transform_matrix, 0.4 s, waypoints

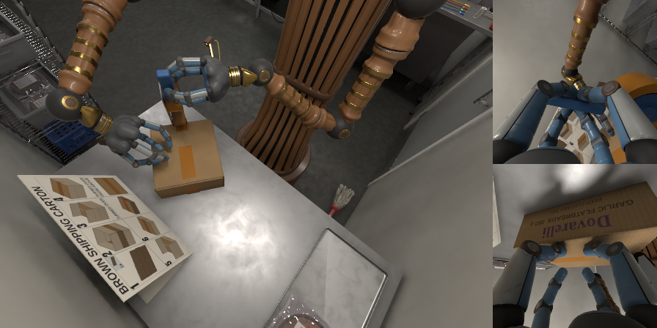R 723 -197 1007, -34 57 -75, -88 9 47, 51, tips 0 -35 178, 35 0 179, 0 36 179, -36 0 179. L 605 -216 1211, 77 -64 -1, -63 -75 -21, 18, tips 0 18 173, 16 9 172, -5 -19 174, -20 -10 174. Base. Camera 904 208 1700, -41 -18 -89, -56 82 9
right matrix: -0.330 -0.880 -0.341 0.723 -0.819 0.087 0.568 -0.197 -0.470 0.467 -0.749 1.007; gripper: 0.051; thumb: 0.000 -0.035 0.178; index: 0.035 0.000 0.179; middle: 0.000 0.036 0.179; ring: -0.036 0.000 0.179
left matrix: -0.124 -0.631 0.766 0.605 -0.168 -0.747 -0.643 -0.216 0.978 -0.208 -0.013 1.211; gripper: 0.018; thumb: 0.000 0.018 0.173; index: 0.016 0.009 0.172; middle: -0.005 -0.019 0.174; ring: -0.020 -0.010 0.174
base: 0.000 0.000 0.000

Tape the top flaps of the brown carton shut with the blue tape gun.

right matrix: -0.335 -0.878 -0.341 0.723 -0.816 0.090 0.571 -0.199 -0.471 0.470 -0.747 0.997; gripper: 0.063; thumb: 0.000 -0.047 0.182; index: 0.053 -0.007 0.184
left matrix: -0.158 -0.623 0.766 0.615 -0.207 -0.737 -0.643 -0.205 0.965 -0.260 -0.012 1.201; gripper: 0.002; thumb: -0.001 -0.001 0.160; index: -0.007 -0.019 0.154; middle: 0.006 0.014 0.148; ring: 0.009 0.019 0.153
base: 0.000 0.000 0.001
